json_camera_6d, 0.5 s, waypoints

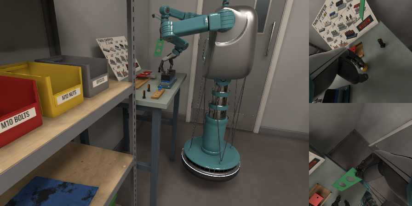R 56 -518 1588, -19 97 -17, 24 21 95, 0, tips 15 43 123, 24 47 125, 6 49 124. L 91 -247 1471, -2 93 37, 100 1 4, 29, tips 15 -25 124, 24 -69 125, 7 -69 125. Base. Camera 1210, 3 -93 -37
{"right": {"position": [0.056, -0.518, 1.588], "rotation": [-0.951, -0.140, 0.275, 0.242, 0.213, 0.946], "gripper": 0.000, "thumb": [0.015, 0.043, 0.123], "index": [0.024, 0.047, 0.125], "middle": [0.006, 0.049, 0.124]}, "left": {"position": [0.091, -0.247, 1.471], "rotation": [-0.036, -0.371, 0.928, 0.999, 0.009, 0.042], "gripper": 0.029, "thumb": [0.015, -0.025, 0.124], "index": [0.024, -0.069, 0.125], "middle": [0.007, -0.069, 0.125]}, "base": [0.000, 0.000, 0.000]}

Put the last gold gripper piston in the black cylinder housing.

{"right": {"position": [0.056, -0.518, 1.589], "rotation": [-0.951, -0.140, 0.275, 0.242, 0.213, 0.946], "gripper": 0.000, "thumb": [0.020, 0.065, 0.113], "index": [0.017, 0.030, 0.116], "middle": [0.003, 0.029, 0.109]}, "left": {"position": [0.063, -0.243, 1.472], "rotation": [-0.035, -0.371, 0.928, 0.999, 0.009, 0.042], "gripper": 0.028, "thumb": [0.015, -0.025, 0.124], "index": [0.024, -0.069, 0.125], "middle": [0.007, -0.069, 0.125]}, "base": [0.000, 0.000, 0.000]}
